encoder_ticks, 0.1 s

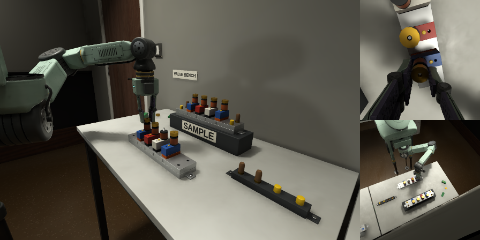R joints -71 109 69 124 63 96 -134, 583 22 967, 0 0 -100, -97 25 0, 24. Torso joints 616. Base. Camera 249 -551 1175, 63 71 -32, 75 -66 1
1244,3283,2836,3459,2766,3140,529,24,616,0,0,2048

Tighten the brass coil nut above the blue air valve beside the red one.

1259,3238,2814,3458,2785,3181,851,13,616,0,0,2048
